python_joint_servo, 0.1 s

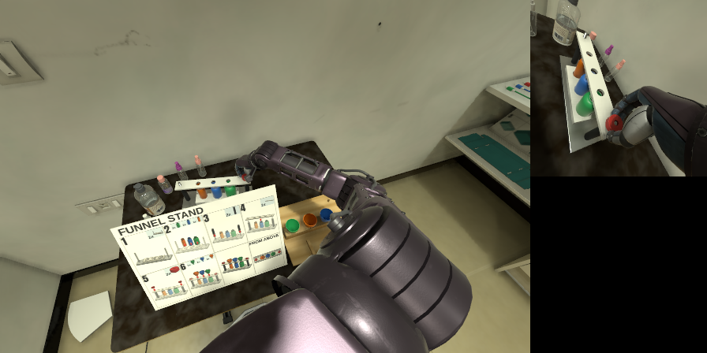R joints 14 48 -21 91 42 -52 13, 501 -317 131, 1 1 -100, 100 9 1, 23, tips 11 20 104, 20 56 105, 5 55 105, -8 33 51, -18 33 46. Torso joints 777. Base. Head -42 52. Camera 105 -54 741, 45 -41 -79, -68 -74 0
arm.servo_j([0.240, 0.831, -0.373, 1.587, 0.726, -0.901, 0.219])
arm.gripper.move(0.023)
arm.move_thumb(0.011, 0.020, 0.104)
arm.move_index(0.020, 0.056, 0.105)
arm.move_middle(0.005, 0.055, 0.105)
arm.move_ring(-0.008, 0.033, 0.051)
arm.move_little(-0.018, 0.033, 0.046)
torso.move(0.777)
base.move(0.000, 0.000, 0.000)
head.move(-0.741, 0.914)

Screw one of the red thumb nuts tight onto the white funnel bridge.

arm.servo_j([0.326, 0.893, -0.472, 1.473, 1.088, -0.833, -0.249])
arm.gripper.move(0.029)
arm.move_thumb(0.013, 0.017, 0.104)
arm.move_index(0.020, 0.061, 0.105)
arm.move_middle(0.005, 0.059, 0.105)
arm.move_little(-0.017, 0.033, 0.046)
head.move(-0.740, 0.914)
